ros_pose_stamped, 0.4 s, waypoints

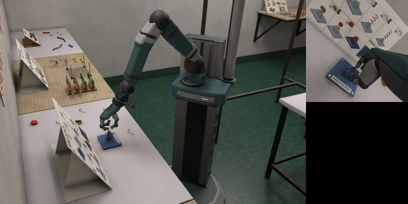R 484 -288 75, 2 3 -100, 78 -63 -1, 2, tips 18 33 106, 19 56 108, 6 43 74. Base. Camera 1541 435 916, -80 -37 -47, -42 91 2
pose: {position: {x: 0.4837, y: -0.2885, z: 0.0751}, orientation: {x: -0.902, y: -0.430, z: -0.015, w: 0.012}}
gripper: {position: 0.0015}
thumb: {thumb_x: 0.0179, thumb_y: 0.0334, thumb_z: 0.1062}
index: {index_x: 0.0188, index_y: 0.0564, index_z: 0.1078}
middle: {middle_x: 0.0064, middle_y: 0.0434, middle_z: 0.0740}
base: {forward: 0.0000, left: 0.0000, turn_left: 0.000}

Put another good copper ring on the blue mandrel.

pose: {position: {x: 0.4924, y: -0.2715, z: 0.0742}, orientation: {x: -0.834, y: -0.548, z: 0.053, w: -0.036}}
gripper: {position: 0.0003}
thumb: {thumb_x: 0.0178, thumb_y: 0.0372, thumb_z: 0.1053}
index: {index_x: 0.0198, index_y: 0.0506, index_z: 0.1069}
middle: {middle_x: 0.0063, middle_y: 0.0442, middle_z: 0.0742}
